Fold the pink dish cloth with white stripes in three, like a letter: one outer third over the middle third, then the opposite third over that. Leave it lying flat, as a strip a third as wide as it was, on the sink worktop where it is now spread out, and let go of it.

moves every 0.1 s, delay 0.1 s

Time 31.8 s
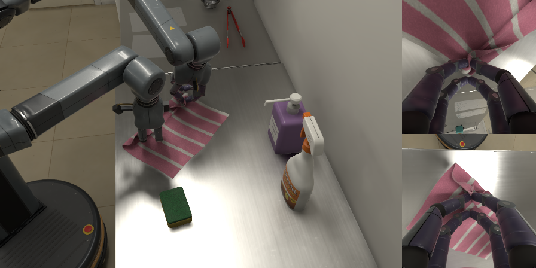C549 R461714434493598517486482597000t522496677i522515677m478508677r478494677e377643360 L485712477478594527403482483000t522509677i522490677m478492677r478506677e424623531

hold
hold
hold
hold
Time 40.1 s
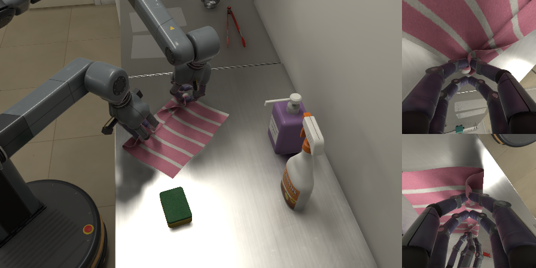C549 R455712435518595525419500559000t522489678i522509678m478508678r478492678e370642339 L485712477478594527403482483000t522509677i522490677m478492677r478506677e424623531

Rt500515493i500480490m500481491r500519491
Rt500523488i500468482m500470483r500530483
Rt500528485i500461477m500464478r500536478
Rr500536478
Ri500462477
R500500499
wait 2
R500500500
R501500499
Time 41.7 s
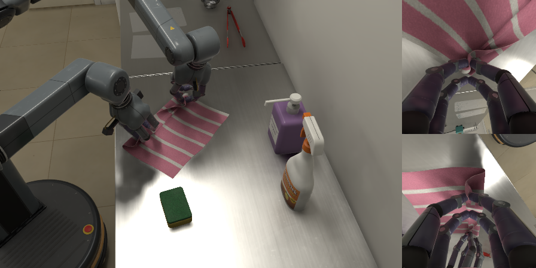C549 R456712435518595525419500559000t522490677i522508678m478506677r478494677e370642339 L485712477478594527403482483000t522509677i522490677m478492677r478506677e424623531

hold
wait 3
R500498499501503501500
R501495498501507501500
R502492495501512502500
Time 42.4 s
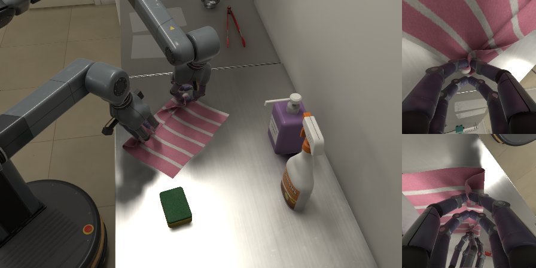C549 R456711434518595525421499562000t522490677i522508678m478506677r478494677e370642338 L485712477478594527403482483000t522509677i522490677m478492677r478506677e424623531

R503490492502516504500
R504491490502519505500
R505492489502520505500
R504494488502520505500
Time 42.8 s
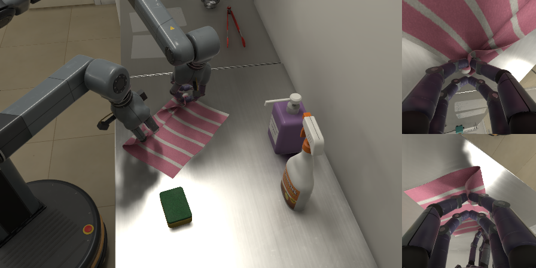C549 R458707431519596523440493579000t521490677i522508678m478506677r478494677e370642338 L485712477478594527403482483000t522509677i522490677m478492677r478506677e424623531

R504496488501520505500t501528485
R504499488501520506500e501496501
R504501489501520506500
R504504490500520506500
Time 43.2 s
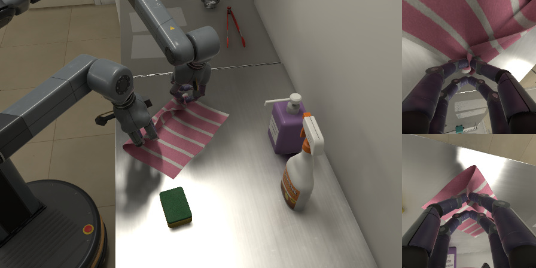C549 R459706425517597519468487594000t521490678i522508678m478506677r478494677e370641337 L485712477478594527403482483000t522509677i522490677m478492677r478506677e424623531

R503505491500519506500
R502505492499518506500
R501506493499517506500
R501506495499513505500
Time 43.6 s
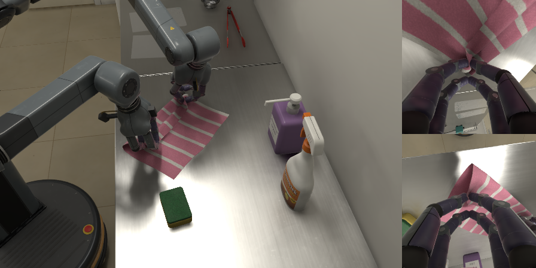C549 R461708422513598514497486599000t521490678i522508678m478506677r478494677e371641339 L485712477478594527403482483000t522509677i522490677m478492677r478506677e424623531

R501504497499509503500
R500502499
R500500499500501500500
hold
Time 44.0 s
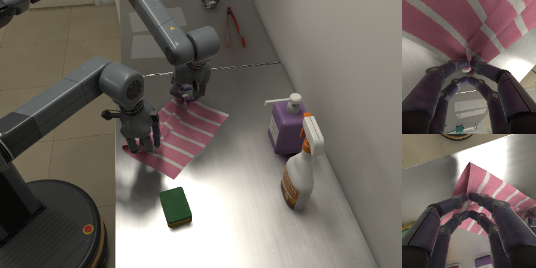C549 R461710420511599512509487599000t521490677i522508678m478506677r478494677e371642341 L485712477478594527403482483000t522509677i522490677m478492677r478506677e424623531

hold
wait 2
R499504500t501526486i500464478m500466479r500533479 L500499500t501487494i500518492m500518492r500482491
R499508500t501512492i500480488m500483489r500517489 Lt501497496i500507495m500506495r500495495
Rt501491497i500507496m500509497r500491497 L500499499t500513499i500489499m500487499r500514499
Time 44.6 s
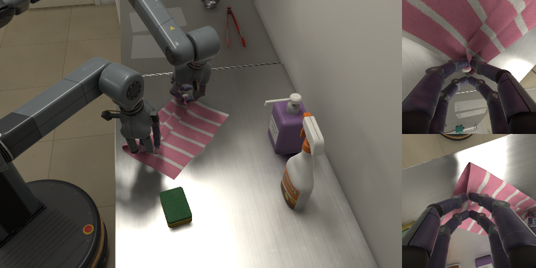C549 R461711420511599512509487599000t521490677i522508678m478506677r478494677e371642341 L485712477478594527403482483000t522509677i522490677m478492677r478506677e424623531

Rt501481498i500522498m500523499r500477499 L500498499t500520499i500479499m500477499r500522499
R500497500t501477500i500526500m500524501r500476501 L500497499t500521501i500477501r500523501
R499495499t500486501i500519501 L501495499t500511500i500486500r500515500
R499492499500499500500t500496501i500507501 L502492498499500499500i500495500
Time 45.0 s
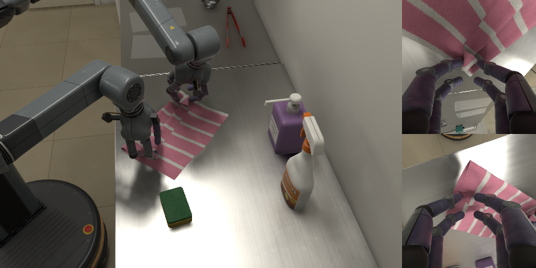C549 R461712420511599512509487599033t522473675i522525675m478524675r478476675e371643341 L485712477478594527403482483035t522528676i522474676m478474676r478524676e424622531

R500489498499498500500m500502500r500498500e501491499 L503489496499500498500
R504484495498496499500i500499500 L507486494498500497500
R508481493498494499500i500499500 L513483492497500496500
R517484489497493499500 L520484488496499495500
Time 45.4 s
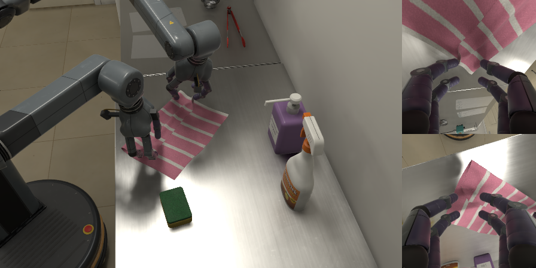C549 R461707419511599511506488599044t522469676i522532676m478531676r478469676e371640341 L487707475480595525403484483043t522531676i522469676m478469676r478531676e423623532

R525490486496492499500 L526488486496499494500
R529496485496492498500 L530495485495500493500e509487488
R529502486496492498500 L531502485495500493500e509491488
R526506487496493498500 L527507488496499494500
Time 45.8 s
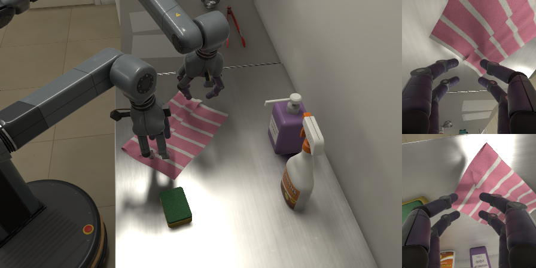C549 R471702413512599508494493600044t522469676i522531676m478531676r478469676e374636346 L498702469489598519402492483043t522531676i522469676m478469676r478531676e426617527

R522508489497494498500 L522509490496499494500
R516509492497495498500 L516509492496500495500
R511508494498497498500 L511507494497500496500
R505504497 L505504497
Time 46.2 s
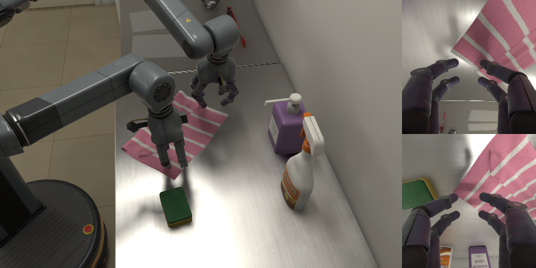C549 R481705408513599504484498599043t522469676i522531676m478531676r478469676e377636355 L509706464496599514402498483043t522531676i522469676m478469676r478531676e430614522

hold
hold
hold
L500500500
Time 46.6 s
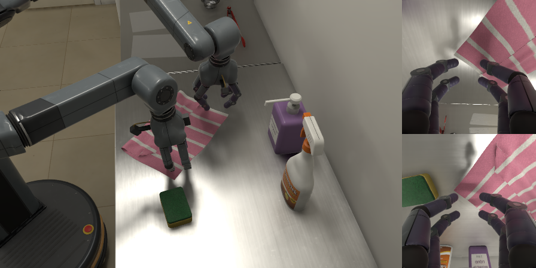C549 R483706408514599504483499599043t522469676i522531676m478531676r478469676e377637356 L510707463498599512402500482043t522531676i522469676m478469676r478531676e430614522

R496500502499500500500
R489500507
R480500512499500500500e497498487
R474500515498500500500e496496485
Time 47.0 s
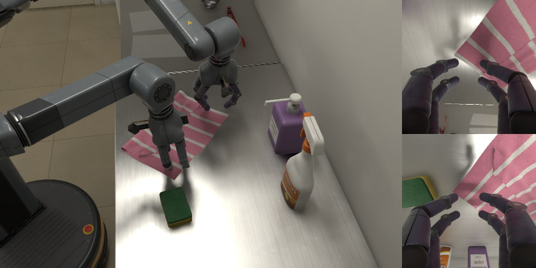C549 R481706409514599503483500599043t522469676i522531676m478531676r478469676e376637354 L511707463498599512402500482043t522531676i522469676m478469676r478531676e430614522

R471500517498500500500
R470501518498500500500
R473505516498500500500
R478511513
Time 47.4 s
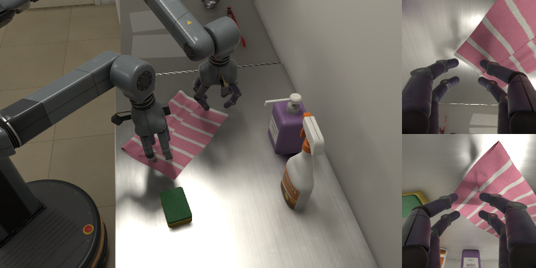C549 R468707416515599500483503598043t522469676i522531676m478531676r478469676e375636348 L510707463498599512402500482043t522531676i522469676m478469676r478531676e430614522

R486514508499500500500
R494515504
R498511502499499501500
hold
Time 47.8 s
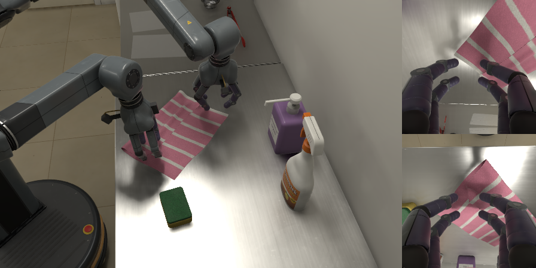C549 R462712420515599498483505598043t522469676i522531676m478531676r478469676e374639346 L510707463498599512402500482043t522531676i522469676m478469676r478531676e430614522

R500500500500500500500
hold
hold
hold
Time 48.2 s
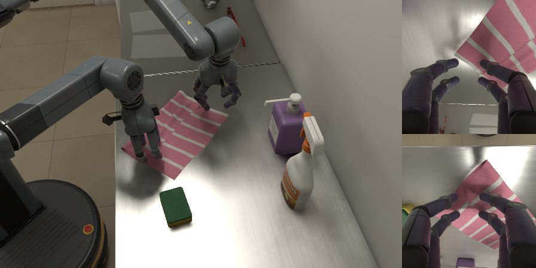C549 R462713420515599497482505598043t522469676i522531676m478531676r478469676e374639347 L510707463498599512402500482043t522531676i522469676m478469676r478531676e430614522

R499502499
R499504499
R500503496
R501500493
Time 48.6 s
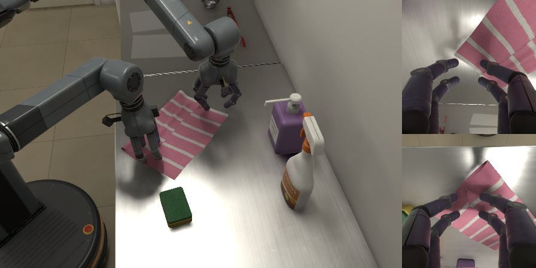C549 R462715420515599497482505598043t522469676i522531676m478531676r478469676e374639347 L510707463498599512402500482043t522531676i522469676m478469676r478531676e430614522

R502497492
R502495493
R502494492
R502495491e499495496
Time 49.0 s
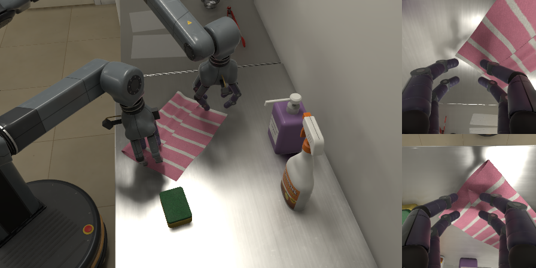C549 R462713417515599497482505598044t522469676i522531676m478531676r478469676e373639345 L510707463498599512402500482043t522531676i522469676m478469676r478531676e430614522

R503498490e498495495
R503500489
R502502489
R503503489
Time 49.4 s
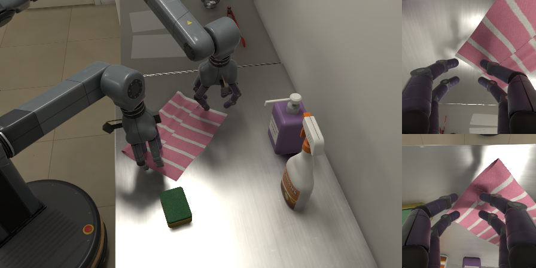C549 R464713412515599497483505598044t522469676i522531676m478531676r478469676e373638343 L510707463498599512402500482043t522531676i522469676m478469676r478531676e430614522

R503503489
R503502489
R503501489
R503499490
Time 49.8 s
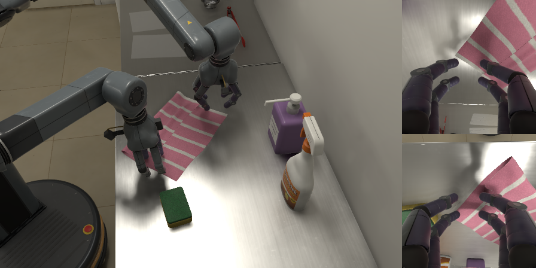C549 R465714407515599497482505598044t522469676i522531676m478531676r478469676e372638341 L510707463498599512402500482043t522531676i522469676m478469676r478531676e430614522

R504493494
R506489499501500500500
R511487502502500500500
R516487502502500500500
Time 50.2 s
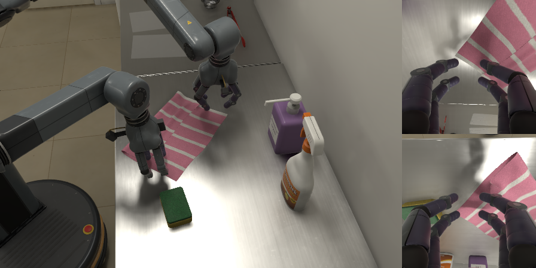C549 R468711405515599499482504598044t522469676i522531676m478531676r478469676e371638340 L510707463498599512402500482043t522531676i522469676m478469676r478531676e430614522

R520489502502500501500
R522493503502500501500
R521496504502500500500
R518499503
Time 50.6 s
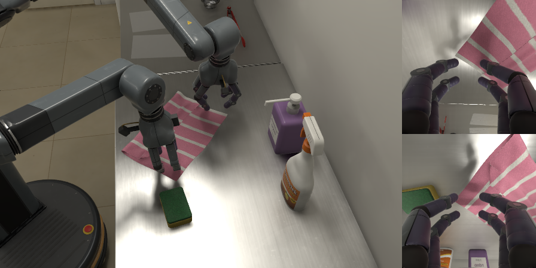C549 R477706407513599502482501598044t522469676i522531676m478531676r478469676e375636348 L510707463498599512402500482043t522531676i522469676m478469676r478531676e430614522

R514500501501500499500
R510500501
R505500500
R501499500
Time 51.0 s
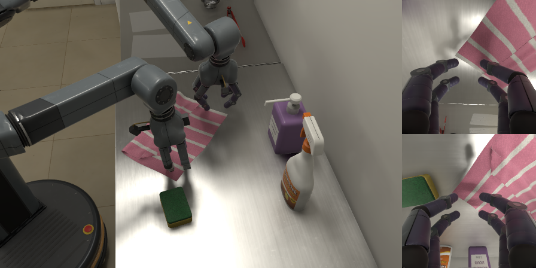C549 R482707408513599503482499598044t522469676i522531676m478531676r478469676e377637356 L510707463498599512402500482043t522531676i522469676m478469676r478531676e430614522

R500499500
hold
R499500500t500505500i500496500m500496500r500504500
R494500504t500513500i500488500m500488500r500512500
R488500509500499500500t500513500i500488500m500488500r500512500e499496492
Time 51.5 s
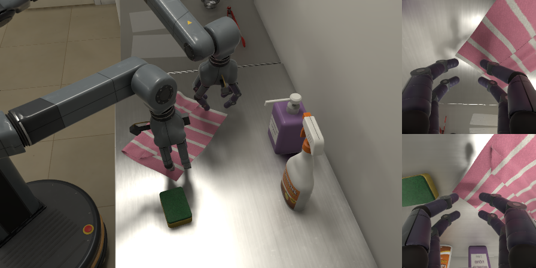C549 R482707408514599503482500598038t522472676i522529676m478529676r478471676e377637356 L510707463498599512402500482043t522531676i522469676m478469676r478531676e430614522

R483499514500498500500t500501500i500496500m500496500r500504500e498496490
R480499516500497500500t500507498i500490497m500490497r500510497
R478500518500497500500t500503500i500496500m500497500r500503500
R478500518500497500500t500507498i500491497m500492497r500508497
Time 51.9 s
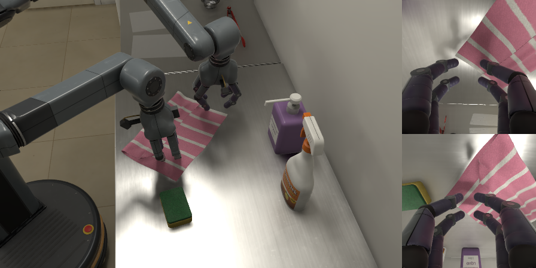C549 R475706414514599503479500598016t522482675i522518675m478517675r478483675e376636351 L510707463498599512402500482043t522531676i522469676m478469676r478531676e430614522

R478500518500497501500t500513494i500481492m500482492r500518492
R478501517499498501500t500502499i500497499m500497499r500503499
R479505516499498500500t500505498i500494498m500494498r500506498
R483510514500498500500t500494503i500509504m500508504r500492504
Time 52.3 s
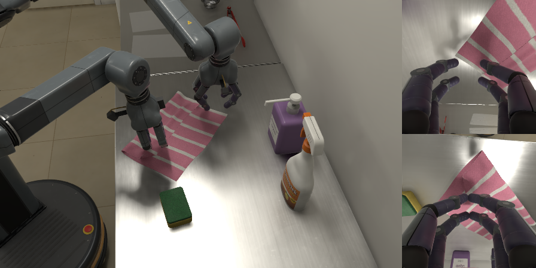C549 R465707422514599503475501597000t522489673i522508672m478509672r478491672e375637348 L510707463498599512402500482043t522531676i522469676m478469676r478531676e430614522

R490515508t500494503i500508504m500507504r500493504e499504499
R496518502
R499515500
R500511500
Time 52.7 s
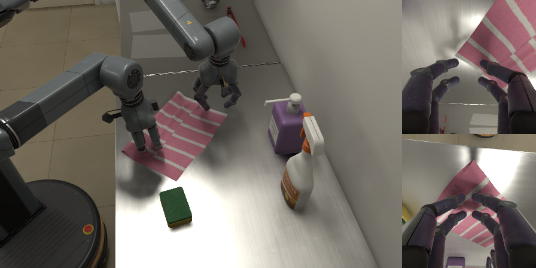C549 R461714425514599503474501597012t522484676i522515676m478515676r478485676e374639348 L510707463498599512402500482043t522531676i522469676m478469676r478531676e430614522

hold
hold
R500501500
hold
Rt500496500i500505500m500504500r500496500
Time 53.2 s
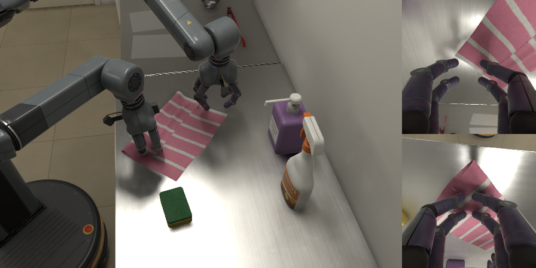C549 R461715425514599503474501597012t522484676i522516676m478516676r478484676e374640348 L510707463498599512402500482043t522531676i522469676m478469676r478531676e430614522

R500501499t500485500i500515500m500513500r500487500
R501501497t500474500i500526499m500520500r500480500
R501501496t500474499i500527499m500518500r500482500
R501501496t500480499i500523499m500511500r500489500
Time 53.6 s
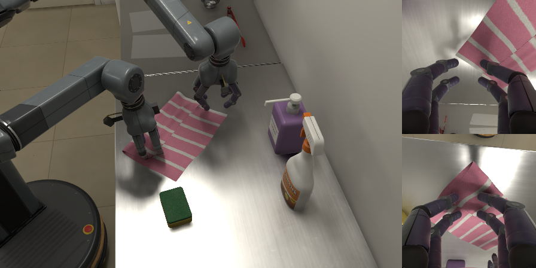C549 R461716425514599503474501597048t522465676i522532675m478530676r478470676e374640348 L510707463498599512402500482043t522531676i522469676m478469676r478531676e430614522

R501500496t500489499i500513500
R501500497t500504501i500505500
R500500497t500510502i500500501
R500500497t500510501i500497501
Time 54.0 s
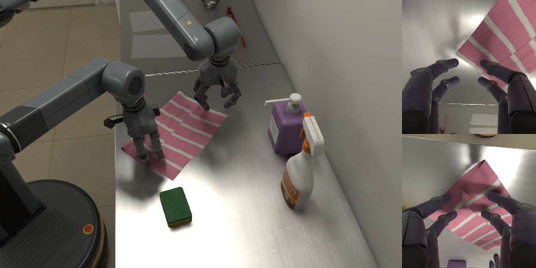C549 R462716423514599503474500597074t522455675i522548675m478538676r478462676e374640347 L510707463498599512402500482043t522531676i522469676m478469676r478531676e430614522

R501500496t500502500i500498501m500495499r500505499
R501500496t500510497i500481498m500480495r500520495
R501501497t500518495i500469494m500469491r500531491
R501501497t500517496i500472494
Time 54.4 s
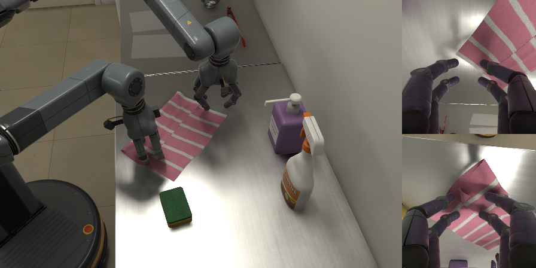C549 R462716422514599503474500597052t522466674i522537675m478525673r478475673e373640346 L510707463498599512402500482043t522531676i522469676m478469676r478531676e430614522

R501500497t500492502i500507502m500518504r500482504
R500499497i500517505
R500499497
Rt500496501
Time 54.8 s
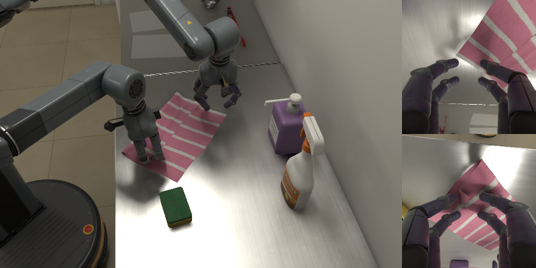C549 R463716420514599503474501597050t522464675i522533675m478532675r478468675e373640345 L510707463498599512402500482043t522531676i522469676m478469676r478531676e430614522

Ri500505501
hold
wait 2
R500491499500500500500t500504500i500498501m500496500r500504500 L499499499t500497500i500503500m500502500r500498500
R502481498t500505500i500496500 L498499499500499500500t500495499i500507499m500507499r500493499
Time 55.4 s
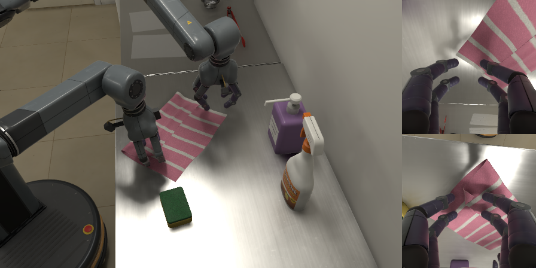C549 R463716420514599503474500597056t522462676i522537676m478537676r478463676e373640345 L510707463498599512402500482043t522531676i522469676m478469676r478531676e430614522

R510477493500501500500i500495500m500495500r500505500 L497500499t500498500i500502500m500502500r500498500
R519480487501502500500t500504500i500494500m500496500r500504500 L497500499500499500500t500495499i500508498m500508498r500492498
R526488482501502500500t500504499i500493499m500494499r500506499e505493510 L497500499500499500500t500501501i500498501m500498501r500502501
R530496480500502500500t500513497i500481495m500481495r500519495e505495514 L498500499500499500500i500498501r500502501
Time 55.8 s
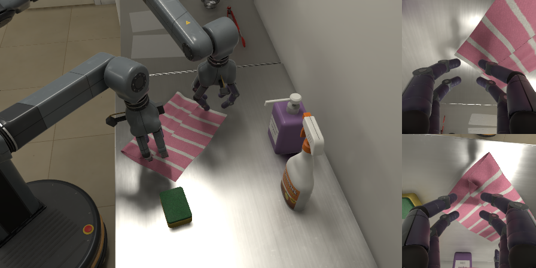C549 R467707417514599504475500597046t522468676i522533676m478532676r478468676e374637346 L509707463498599512402500481034t522527675i522474675m478474675r478526675e430614522

R529500481500502500500t500503499i500494498m500495499r500505499e506498517 L498500499500499500500m500496501
R525501484t500497502i500504502m500505502r500495502e505500516 L497500500500499500500t500501500
R520500487500501499500t500494502i500509503m500510503e504498513 L497499499500499500500
R513500490i500506502e504500510 L497500499500499500500
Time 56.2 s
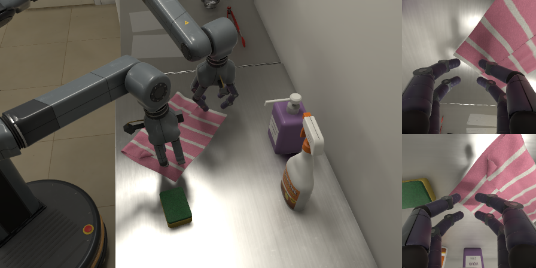C549 R480706409513599504478499597032t522473675i522524674m478524674r478476674e376636353 L508707463498599512402500480037t522528676i522472676m478472676r478528676e430615523

R506500495
R502500498
hold
hold
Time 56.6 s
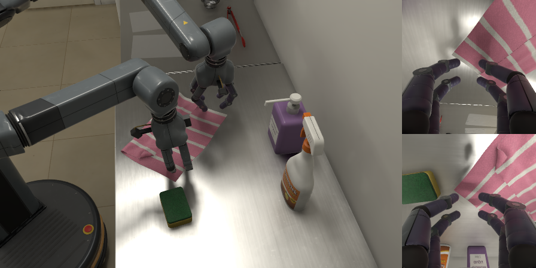C549 R483706406514599504478499598040t522470676i522529676m478530676r478470676e377636356 L508707462497599512402500479037t522529676i522472676m478472676r478528676e430615523

R501509500 L500508500
R502517500 L501516500
R502518500 L501518500
R502515499 L501515499
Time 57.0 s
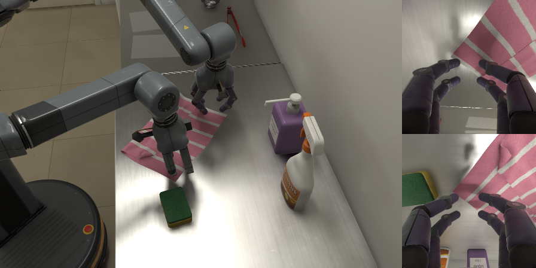C549 R484711406514599504478499598040t522470676i522530676m478530676r478470676e377638357 L508711462497599512402500479037t522529676i522472676m478472676r478528676e430615522

R501512500 L500512500
R500509500 L500508500
L499504500
hold
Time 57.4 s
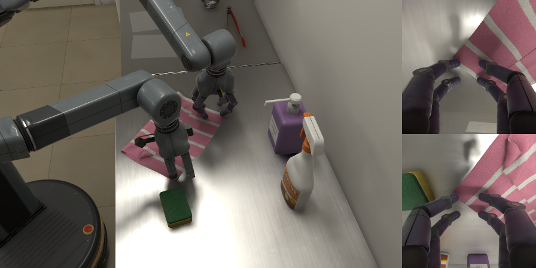C549 R484716406514599504478499598040t522470676i522529676m478530676r478470676e377640359 L508716462498599512402500479037t522529676i522472676m478472676r478528676e432614520

Ri500501500 Li500499500
hold
R500502500t500504500i500496500m500496500r500505500 Lt500496500i500503500m500504500r500495500
R500502501i500495500m500495500 L499503500m500505500
R500503502t500505500r500506500 L497503500t500495500i500504501m500505500r500494500
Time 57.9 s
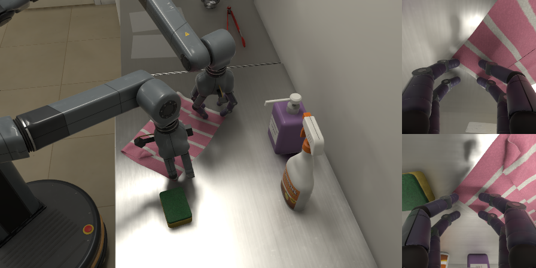C549 R484716406514599504478499598040t522471676i522529676m478529676r478471676e377641359 L508716462498599512402500479037t522528676i522472675m478472676r478527676e431615521

R500503503t500504500i500495500m500495500r500505500 L497503500t500495500i500504501m500505500r500494500
R499503504t500504500i500495500m500495500r500505500 L497503500t500496500i500504500m500505500r500494500
R499503504t500505500i500495500m500495500r500506500 L497503500t500495500i500505500m500505500r500494500
R500502503i500495500m500495500r500505500 L496503500t500495500i500505500m500505500r500494500
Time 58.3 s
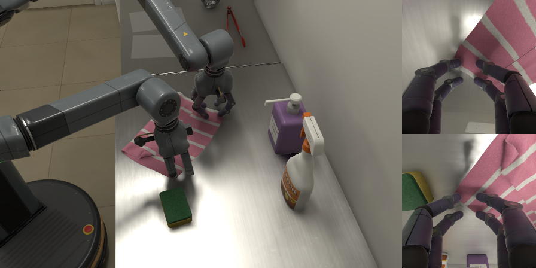C549 R484716407514599504478500598029t522476676i522524676m478523676r478478676e377641359 L507716462498599512402501479027t522522676i522475676m478479676r478520676e431615521

R500503503t500505500i500495500m500495500r500506500 L497503500t500496500i500505500m500505500r500494500
R499503503t500505500i500495500m500495500r500506500 L497503500t500496500i500504500m500505500r500494500
R499502504i500495500m500495500r500506500 L497503500t500496500i500504500m500505500r500494500
R500502504t500504500i500495500m500495500r500506500 L497503500t500496501i500504501m500505500r500494500
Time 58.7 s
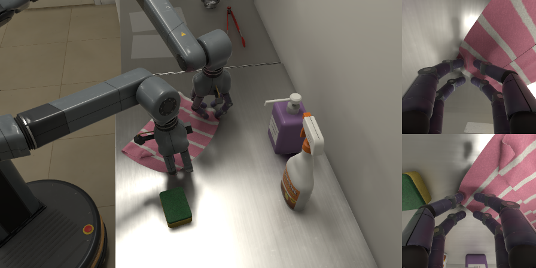C549 R484716408514599504478499598019t522481676i522519676m478517676r478484676e377641360 L506716462498599512402500479016t522516675i522481675m478485676r478513676e430615522

R500503503t500504500i500495500m500495500r500506500 Lt500496501i500504501m500505500r500494500
R500502503t500504500i500495500m500495500r500506500 L498503500t500496500i500504500m500506499r500494499
R500502503t500504500i500495500m500495500r500506499 L497504500t500494500i500506500m500506500r500494500
R500502503t500504500i500495500m500495500r500506499 L497503500t500494500i500505500m500506500
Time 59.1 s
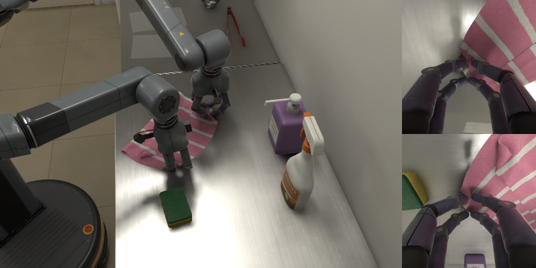C549 R483716410514599504478499598008t522486676i522513676m478511676r478491676e377641360 L505715461498599511402500479007t522512676i522486676m478490676r478507677e430616523

R500501502t500504500i500495500m500494500r500506500 L498502501t500495500i500505500m500507499r500495499
R500499501499500500500t500505500i500495500m500494499 L500501501t500494500i500506500m500508499
Rt500505500i500495500m500492499r500505499 L500501501t500498499i500507499m500508498
Rt500506499i500494499 Lt500493497i500509496m500511495r500489495
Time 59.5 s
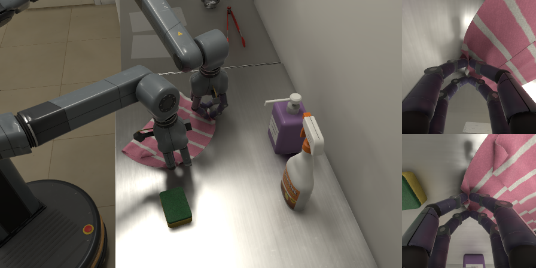C549 R483715411514599503478500598000t522490676i522509677m478509678r478494678e377641361 L504715461498599511402500479000t522508677i522488677m478491678r478506678e430616523

Rt500503499i500496499m500495498r500506498 Lt500483492i500522490m500524488r500476488
Rt500512494i500484492m500482491r500518491 Lt500475487i500532482m500534480r500465479
Rt500520490i500472485m500471484r500530483 Lt500473485i500535479m500537477r500462476
R500497501500498500500t500523488i500468482m500467481r500533480 L500498501500502500500t500477488i500531483m500532481r500467481
R499491502500494499500t500520490i500472485m500471484r500529483 L500494501500506499500t500479490i500528486m500529484r500471484
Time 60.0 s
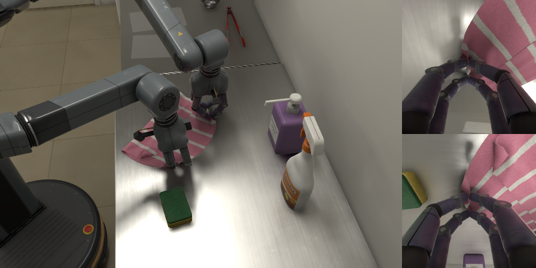C549 R483715411514599503478500598000t522491677i522509677m478508677r478494678e377640361 L504715461498599512402500479000t522508677i522489677m478493677r478506678e430616523

R496485504499490498500t500518491i500474487m500474486r500526486e501489491 L498489502500510498500t500483492i500522490m500523488r500476488
R493482507498486498500t500517492i500476488m500476487r500525487e498488489 L496486502499514498500t500488495i500514494m500516493r500484492
R493486507499488499500t500516493i500477489m500477488r500523488 L496489502499512499500t500490496i500512495m500513494r500487494
Rt500515493i500478490m500478489 L498495501500506499500m500514494r500486494
